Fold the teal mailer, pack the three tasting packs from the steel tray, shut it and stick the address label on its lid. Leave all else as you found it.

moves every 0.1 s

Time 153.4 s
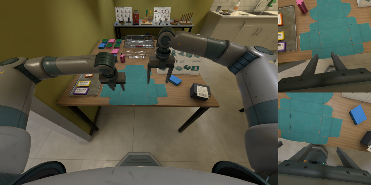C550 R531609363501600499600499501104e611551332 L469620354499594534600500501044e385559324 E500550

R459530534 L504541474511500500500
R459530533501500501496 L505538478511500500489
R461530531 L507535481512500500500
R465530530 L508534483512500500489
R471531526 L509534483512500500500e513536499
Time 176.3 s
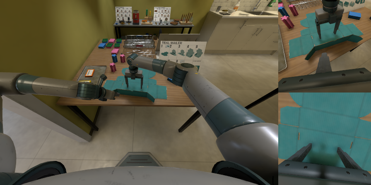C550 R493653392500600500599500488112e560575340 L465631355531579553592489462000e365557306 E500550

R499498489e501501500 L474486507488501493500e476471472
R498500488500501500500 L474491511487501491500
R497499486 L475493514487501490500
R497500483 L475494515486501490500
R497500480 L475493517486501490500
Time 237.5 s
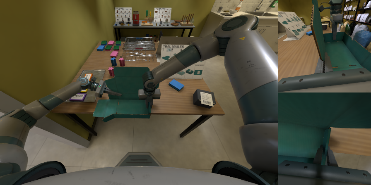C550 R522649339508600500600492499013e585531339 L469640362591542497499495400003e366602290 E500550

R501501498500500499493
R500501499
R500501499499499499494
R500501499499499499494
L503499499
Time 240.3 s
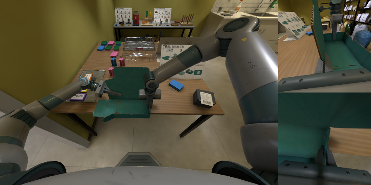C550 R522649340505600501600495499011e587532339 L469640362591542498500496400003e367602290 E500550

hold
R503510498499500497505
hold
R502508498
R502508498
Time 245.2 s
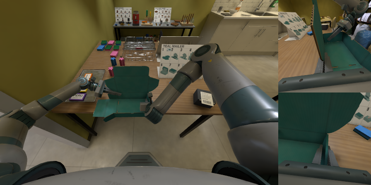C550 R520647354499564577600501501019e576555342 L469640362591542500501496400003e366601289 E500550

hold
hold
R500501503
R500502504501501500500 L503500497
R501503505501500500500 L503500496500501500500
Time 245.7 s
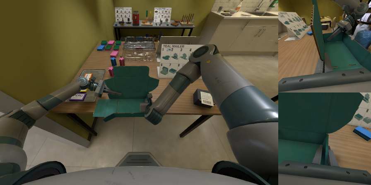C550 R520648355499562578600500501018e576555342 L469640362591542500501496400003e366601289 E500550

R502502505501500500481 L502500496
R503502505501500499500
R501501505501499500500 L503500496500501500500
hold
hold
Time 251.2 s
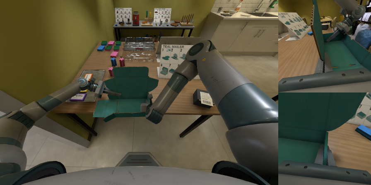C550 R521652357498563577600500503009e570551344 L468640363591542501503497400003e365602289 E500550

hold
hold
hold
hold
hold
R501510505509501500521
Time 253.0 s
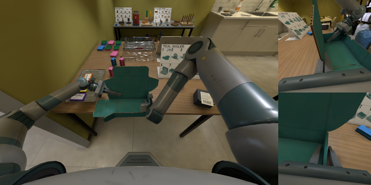C550 R521651356497563578600501503030e569550343 L468640362591542501502497400003e365601288 E500550

R502496501503501499500e501507500
hold
R502498500
hold
hold
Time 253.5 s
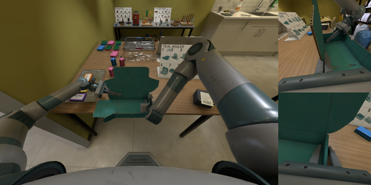C550 R521651356498562579600500503030e570551343 L469640361591542499501496400003e366602288 E500550

R501499499
hold
R502499499
R503498498500501500500
R503497498500501500470
R503496498
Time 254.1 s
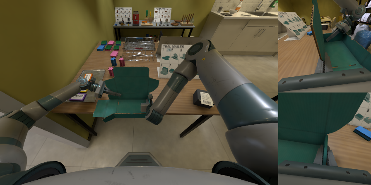C550 R522650356499562579600500502009e570551343 L469640361591542499501496400003e366602288 E500550

R502496498
R502497499
hold
hold
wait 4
R501500499 L500500500501500501514
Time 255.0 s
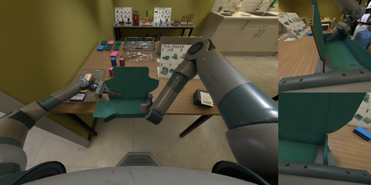C550 R522650356499562579600499501009e570551343 L469640361591541499501496400003e366602288 E500550

R501501499 L500500500501500501517
R501502499 L500500500
R501502499 L501499500500500501528
hold
L501499501
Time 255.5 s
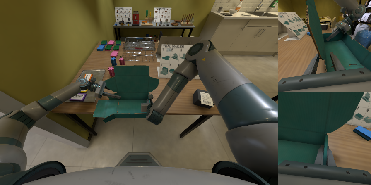C550 R522650356499562579600500501009e570551343 L469641362591542500501497400048e366602288 E500550

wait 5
R501501499
R501502499
L501499499
hold
hold
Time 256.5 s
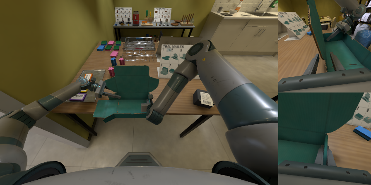C550 R522650356499562579600500502009e570551343 L469641362591542500501496400048e366602289 E500550

L489493499
L477487499
L467482499
L465482499
L465483499e486485492
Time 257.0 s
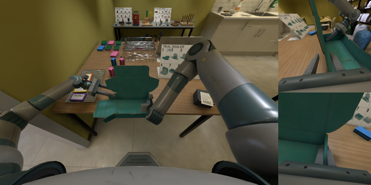C550 R522650356499562579600500502009e570551343 L458635362591542500501497400048e362598286 E500550

L466484499
L468484500
L469483501
L472486501498499501500
L477490502495497501494
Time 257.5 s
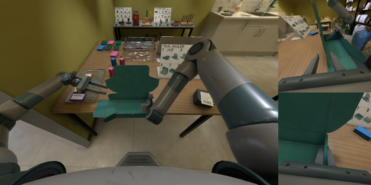C550 R522650356499562579600500502009e570551343 L444628362591542500502495400046e357592282 E500550

L485496502490494502500
L491501503487492503496
L496505502485490503500
L498506503484489504495
L498507502483489504500e498492503
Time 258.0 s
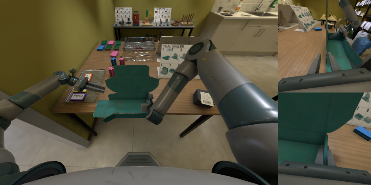C550 R522650356499562579600500502009e570551343 L440630364588547503516475405033e355589281 E500550

L498506502483489504496
L497507502483489503500
L497506502484489503495
L497507502484490504500
L497507501484490504496
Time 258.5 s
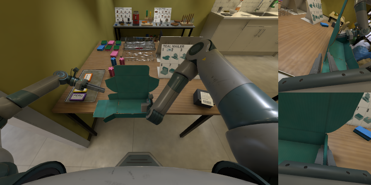C550 R522650356499562579600500502009e571551343 L438633365585552504533453418020e354586282 E500550

L498508502483489504500
L499508501483489504500
L501509502483489504500
L502509502484490504493
L503510503484490504500
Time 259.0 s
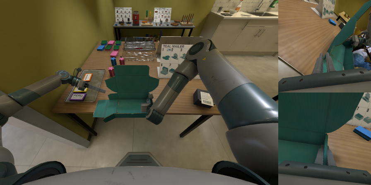C550 R522650356499561579600500502009e570551343 L438637366582558504547437439013e354585284 E500550

L503510503484489504500
L503510503483489504500e505496511
L504510502483489503496
L504511501483489503500
L504511501484489504500
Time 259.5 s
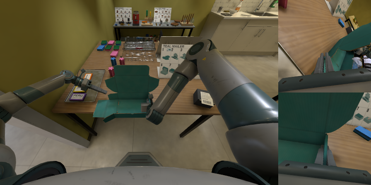C550 R522650356499561579600500502009e570551343 L439642367578562502559427466007e356583288 E500550

L503510502484490504500
L503510502484490504493
L504509501484490503500
L507509499486491503500
L510507497490493503500
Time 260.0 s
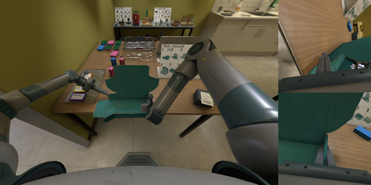C550 R522650356499561579600500502009e570551343 L441647368575566498566425493000e359583292 E500550

L515504494495496502500
L519503493498498501500
L520502492
L514501494
hold
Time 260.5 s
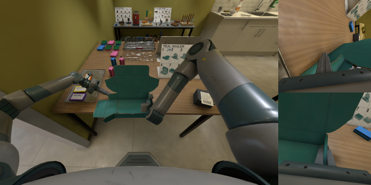C550 R522650356499562579600500502009e570551343 L447649365574567498567426497000e360584293 E500550

hold
L501499500
hold
hold
hold
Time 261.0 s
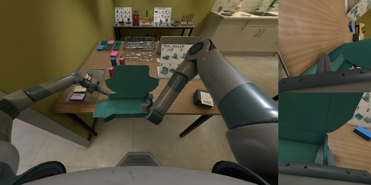C550 R522650356499561579600500502009e570551343 L447649366574567498567426497000e360584293 E500550

L501498495500499500500e498496499
L500498490
L499497485500498500500
L500497481500498500500
L502497479500497500500
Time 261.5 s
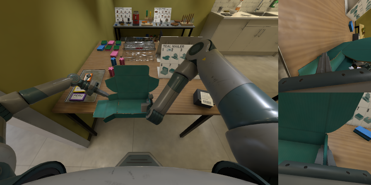C550 R522650356499561579600500502009e570551343 L447648361574567500567426499000e357583289 E500550

L506497477500497500500
R502502499500501500500 L510496477500497500500
L514496477500497500500
L519496479500496500500
L523496481501496500500
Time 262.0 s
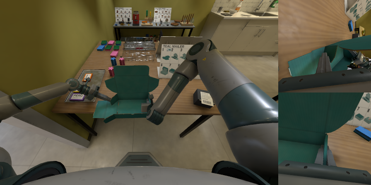C550 R522650356498562579600500503009e571551343 L453647351574567504567426502000e353581283 E500550

L526497485503496500500
L527499489505496500500
L527500493506496500500
L526500497506495500500e504501506
L525499501506495500500
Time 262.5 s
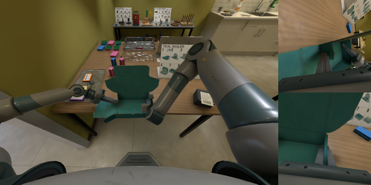C550 R522650356498562579600500502009e571551343 L464647348573567515567426501000e353581283 E500550

L524499505506495500500
L523499508506495500500
L521500511506495501500
L518500513506496501500
L515500514505496501500
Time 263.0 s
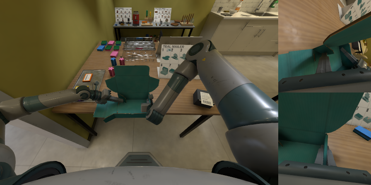C550 R522650356499561579600500501009e570551343 L472648353571566526568427500000e356584288 E500550

L511500514504497501500
L507500512503497501500
L504500508
L503500504
hold
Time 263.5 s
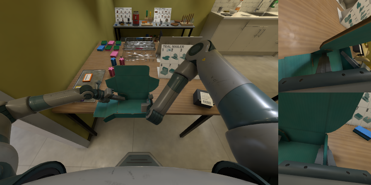C550 R522650356499561579600500501009e570552343 L475648357570565530569427499000e359586290 E500550

hold
L498498495499501500500
L495498489498502499500
L489498484496504499500
L484498481494505499500
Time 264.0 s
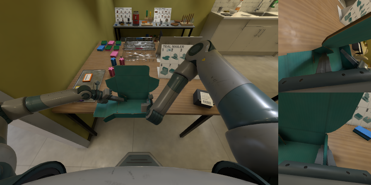C550 R522650356499561579600500501009e570552343 L472648353571566526568427500000e357585289 E500550

L479498482493506499500
L476499484492506499500
L473500489492507499500
L471500493492507499500e494493493
L471500499493506499500
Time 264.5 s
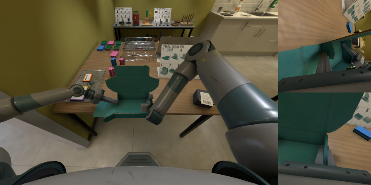C550 R522650356499562579600500501009e570552343 L460648348574567511567426502000e353581283 E500550

L472499505494505500500
L474499510496504500500
L476499512497504500500
L484500508
L492499504
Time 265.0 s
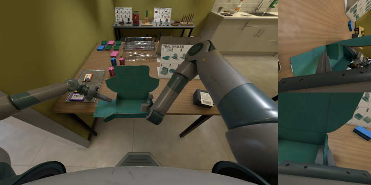C550 R522650356499561579600500501009e570552343 L450648352575566503566425502000e352580283 E500550

hold
hold
hold
L496499485500499500500
L491498471500498500500
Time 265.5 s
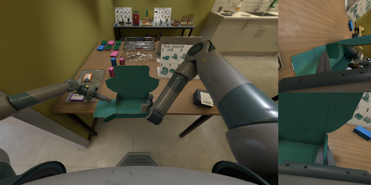C550 R522650356499562579600500501009e570552343 L449648350575567503567425502000e352580282 E500550

L487497461
L486496460500498500500
L487497460500498500500
L487498459500498500500
L488500458500498500500
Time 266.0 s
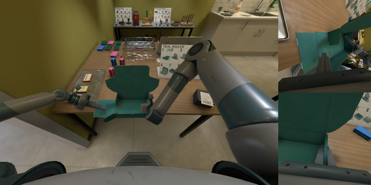C550 R522650356499561579600500501009e571551343 L443647332574567507567425505000e344574266 E500550

L489501458500498500500
L491502458
L493502458499498500500
L495502460
L498503462500498500500
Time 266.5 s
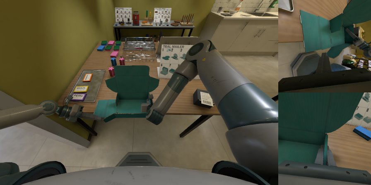C550 R522650356499561579600500501009e571552343 L439648315574567509566426507000e339566252 E500550

L503504467
L509504471500499500500
L514503476
L519502481499499500500
L524500490
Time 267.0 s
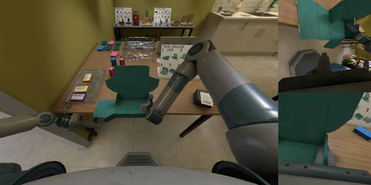C550 R522650356499561579600500501009e571552343 L444650304574567510566426508000e338564247 E500550

L528499499
L532499506e506518525
L531500509
L523499507
L512499503
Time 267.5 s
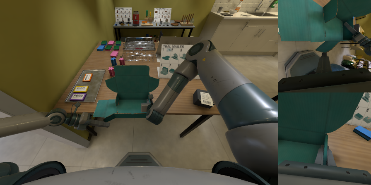C550 R522650356499561579600500501009e570551343 L455650306574567510566426509000e341571256 E500550

L504499500501500500500
hold
hold
L494499507500501500500
L488498516
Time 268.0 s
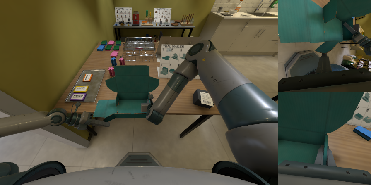C550 R522650356499561579600500501009e570552343 L454650307574567510566425508000e341571256 E500550

L484497524500502500500
L485497526500502500500
L489497528500503500500
L493497528
L498496528500503500500
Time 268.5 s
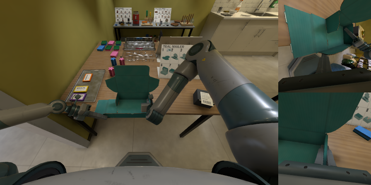C550 R522650356499561579600500501009e571552343 L449649319574566507566425506000e342571260 E500550

L502496527
L507497526500503500500
L512498524
L518498521501502501500
L522498518501502501500
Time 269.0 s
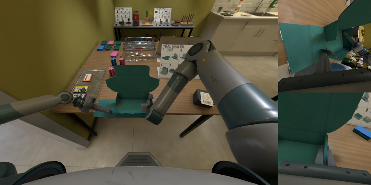C550 R522650356500561579600500500009e570552343 L453648330574567504567425503000e345576269 E500550

L526498513501503500500e513509528
L528499510500503500500
L528499505500503500500
L527499501500503500500
L525499497500504500500
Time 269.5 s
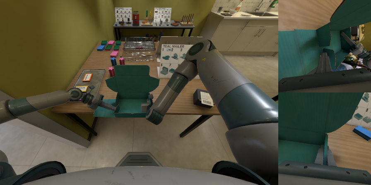C550 R522650356500562579600500501009e570551343 L464648333575567500567425500000e351580280 E500550

L525499494500505500500
L522499492501505500500
L519499489501505500500
L515500487500505500500
L513501486500505500500
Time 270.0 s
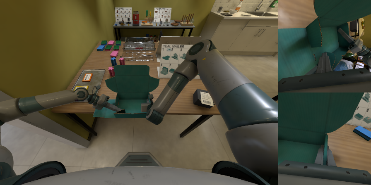C550 R522650356499561579600500502009e570551343 L472648329574567494566426494000e354582285 E500550

L511501487500504500500
L508501488500503500500
L506500490500502500500
L504499493500502500500
L503499496
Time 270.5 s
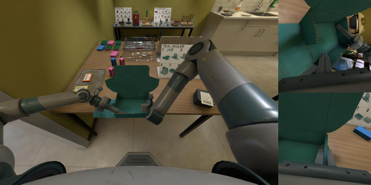C550 R522650356499562579600500502009e570551343 L475648325574567492566426491000e355584286 E500550

hold
hold
L501499499
L500499502500499500500
L498499506500498500500
L493499513500496500500
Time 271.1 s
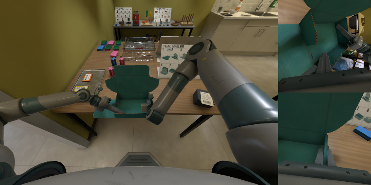C550 R522650356499562579600500502009e570551343 L475648326574567492566425492000e355584286 E500550

L487498518500495500500
L481497519500493500500
L476497516500492500500
L472498510500493500500
L470499506500494500500
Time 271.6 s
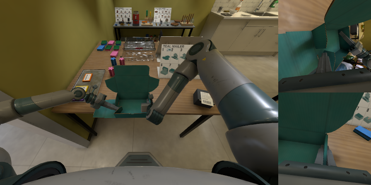C550 R522650356499562579600500502009e570551343 L466647333575566499566425498000e352581282 E500550

L470499500500495500500
L471500494500496501500e486487478
L472500488500497501500
L474500486500498500500
L482500489500498500500
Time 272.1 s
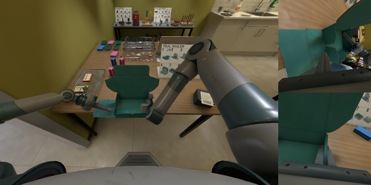C550 R522650356499561579600500501009e571551343 L453647331574567503567426502000e346576271 E500550

L491500494
hold
hold
hold
L495500488500501501500
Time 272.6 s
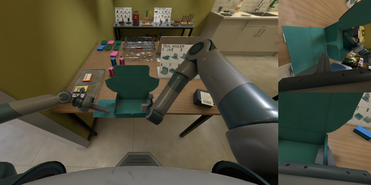C550 R522650356499562579600500501009e571551343 L450648329574567504567426503000e345575269 E500550

L488502478500502501500
L482503470500502502500
L480504470500502502500
L481505471500502502500
L481507474500502502500
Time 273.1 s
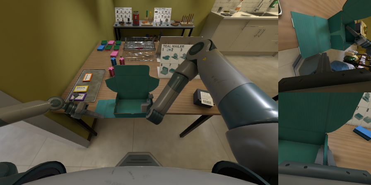C550 R522650356499561579600500501009e571551343 L442650318573569502569427501000e341570259 E500550

L478509480
L474513487500501501500
L470517494500501501500
L468519498
L470520501500500502500
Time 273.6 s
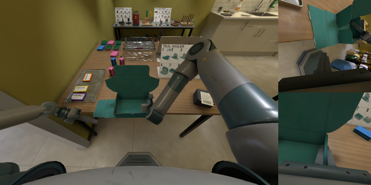C550 R522650356499562579600500501009e571551343 L430657313572569501569428500000e340567252 E500550

L473519504
L480517507
L487513510
L494507513
L498503516
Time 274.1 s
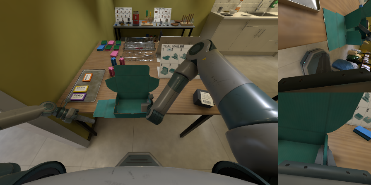C550 R522650356499562579600500501009e571551343 L423663317571570501570429500000e340569253 E500550

L500500517
L501499516e504505514
L501499511
L501499505
hold
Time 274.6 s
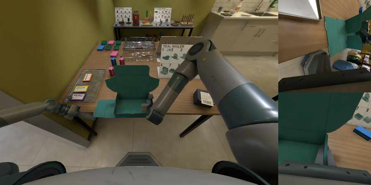C550 R522650356499562579600500501009e571551343 L423663323571570501570429500000e341571257 E500550

L501499499500500500500
hold
hold
L501497501
L502494501
L502490502
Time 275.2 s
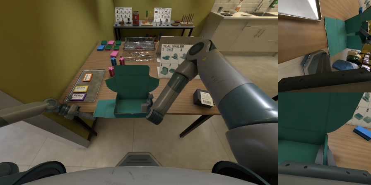C550 R522650356499561579600500501009e571551343 L423662323571570501570429500000e341571258 E500550

L503487501
L503481501
L505475501
L507469502
L509466502
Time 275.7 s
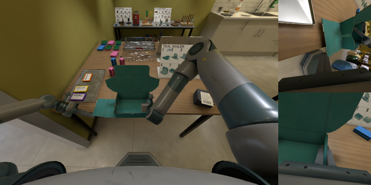C550 R523650356499561579600500501009e571551343 L424654324571571501571429500000e340568256 E500550

L512465504501499500500
L514466506503497500514
L516468510505495500508
L517471513506494499515
L518474517507493499500
